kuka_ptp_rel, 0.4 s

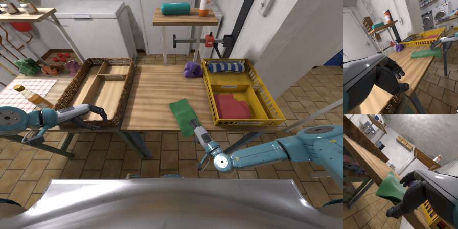R joints 55 42 -122 113 -54 -71 119, 387 -114 11, 56 22 -80, 74 30 60, 82, tips 15 -2 124, 21 95 125, 4 95 125. L joints 67 97 -91 125 123 -20 -33, 353 294 162, -2 -40 -92, -84 50 -20, 25, tips 15 -27 124, 21 -67 126, 4 -67 126. Torso joints 340. Base. Head 0 57. Camera 127 0 582, 54 0 -84, 0 -100 0

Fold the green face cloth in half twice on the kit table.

R: PTP_REL {A1 0.67, A2 -2.03, A3 1.98, A4 -3.47, A5 1.28, A6 2.30, A7 0.74}
R: GRIP(82.1)
L: PTP_REL {A1 -0.01, A2 0.01, A3 0.01, A4 0.03, A5 -0.05, A6 0.01, A7 0.05}
L: GRIP(24.4)
